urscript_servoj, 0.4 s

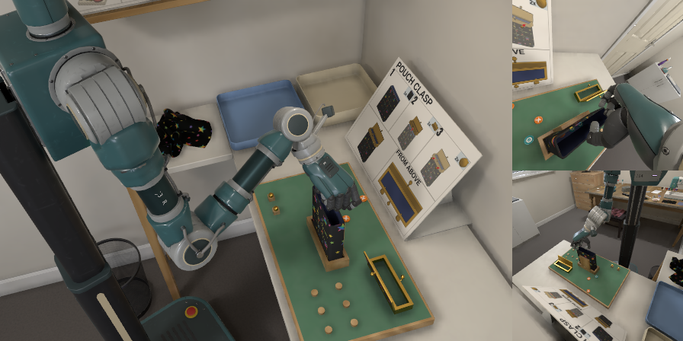R joints 4 9 -1 114 152 107 -113, 436 -295 206, 0 0 -100, 24 -97 0, 19, tips 17 23 107, 17 70 108, 7 43 74, -10 40 66, -22 39 60. Torso joints 906. Base. Camera -58 -823 1066, 34 61 -72, 82 -57 -9
servoj([0.0674, 0.1603, -0.0201, 1.9893, 2.6530, 1.8611, -1.9750])
rq_move(205)
set_thumb([0.017, 0.023, 0.107])
set_index([0.017, 0.070, 0.108])
set_middle([0.007, 0.043, 0.074])
set_ring([-0.010, 0.040, 0.066])
set_little([-0.022, 0.039, 0.060])
set_torso([0.906])
set_base([0.000, 0.000, 0.0000])

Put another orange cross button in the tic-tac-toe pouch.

servoj([0.2602, 0.0834, -0.1098, 1.7578, 2.5844, 1.8667, -1.9010])
rq_move(206)
set_thumb([0.017, 0.024, 0.107])
set_little([-0.021, 0.039, 0.060])
set_base([0.000, 0.000, -0.0003])
